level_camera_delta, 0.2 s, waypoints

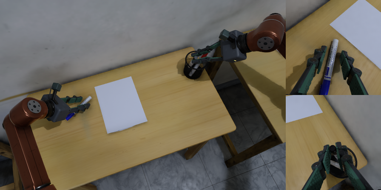R 208 774 529, -65 73 21, -4 -31 95, 15. L -263 909 396, 41 79 46, 75 0 -66, 36. Camera 935, -1 90 43, 100 1 0

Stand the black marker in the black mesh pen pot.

R500524500500500500485 L500500500500500500500
